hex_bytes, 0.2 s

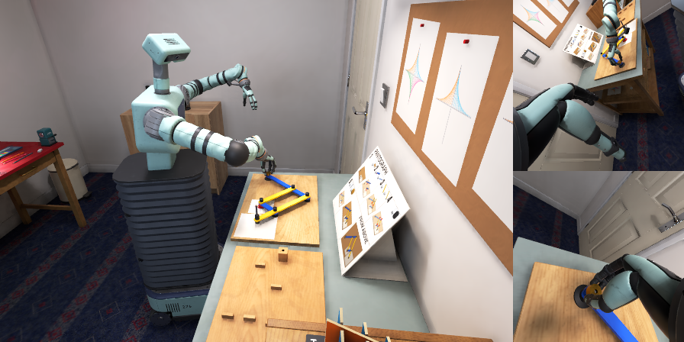R 24 684 1285, 0 100 0, 73 1 69, 16, tips 13 24 104, 18 51 106, 3 54 105. L -63 462 1675, 0 100 0, -57 0 82, 81, tips 13 10 103, 18 -89 104, 3 -90 105. Base. Camera 734, -2 46 89, 100 5 0

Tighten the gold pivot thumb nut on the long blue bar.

8088087F67E97FA99CFB6800800800800800800800800800800800800800800800000800800800800800800800800800800800800
